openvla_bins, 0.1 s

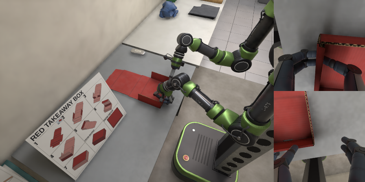R 236 -109 1083, 2 55 84, 45 -75 48, 115, tips 0 -67 145, 12 66 146, -12 66 147. L 162 62 1040, 4 60 80, -90 -33 29, 3, tips 0 10 127, 12 -11 129, -12 -11 129. Base. Camera 847, 0 -65 -76

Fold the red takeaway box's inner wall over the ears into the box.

128 130 130 128 128 128 235 128 128 128 128 128 128 128 128 128 128 129 129 128 128 128 0 128 128 128 128 128 128 128 128 128 128 128 128
